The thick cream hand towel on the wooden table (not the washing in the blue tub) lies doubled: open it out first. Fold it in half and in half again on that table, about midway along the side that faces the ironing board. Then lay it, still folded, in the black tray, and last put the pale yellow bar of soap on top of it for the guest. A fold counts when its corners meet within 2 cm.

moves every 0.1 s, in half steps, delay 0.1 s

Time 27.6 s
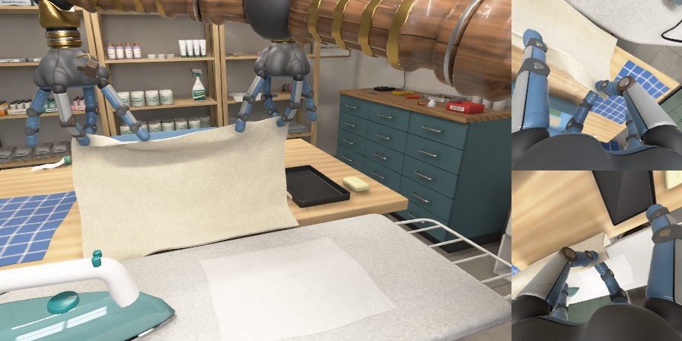C521 R513547459495600502559504419000t500491676i615500677m496510674r385500677e619486433 L409548426502600502501502400001t500510675i623500675m496489675r385500677e511485400

R482570566518500507500e471548482 L482568566506500508500
R481570565517500510500e474546482 L482568562509500508500
R483566563518500511500 L482564559512500509500
R484560558521500511500 L485558556516500511500
R485556556522500513500 L487556555520500513500
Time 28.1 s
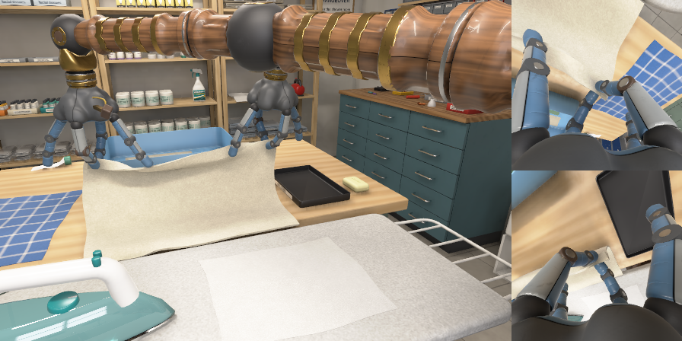C521 R507567478490598516559519421000t500490676i615500677m496509674r385500677e614497430 L403567444496600508500508400001t500510675i623500675m496489675r385500677e503497396

R487556555522500516500 L485554554521500514500
R486556558522502516500 L485552554521500514500
R485548554524500515500 L487544552522500513500
R485540549524500515500 L486538548524500515500
R487532550525500516500t500517489e496530498 L485530546524500515500
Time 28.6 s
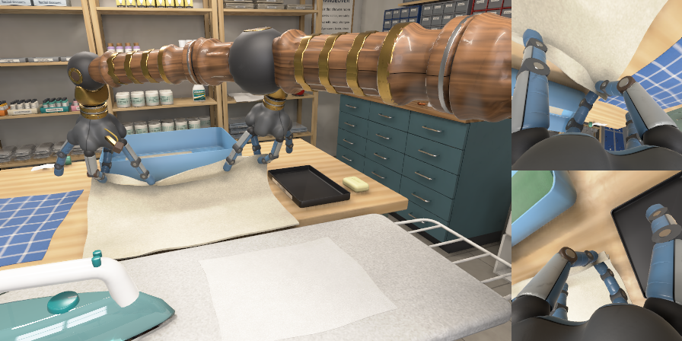C521 R502582495479591534555540427000t500490676i615500677m496509674r385500677e614507431 L398582461485595526499526403001t500509675i623500675m496489675r385500677e504506397

R487526550525500516500e495526494 L488524547522500513500
R490520543521500514500 L489518538520500513500
R491516532517500512500t500516489m504480486r500500499 L493516530516500511500t500486491i506500497
R497504520t500507493i508500496m504490492r492500496 L495504516510500507500t500496495m504513490r492500496
R500500507t500488500i517500491m504511501r480500489 L501498504t500514501i512500492m504491499r479500489
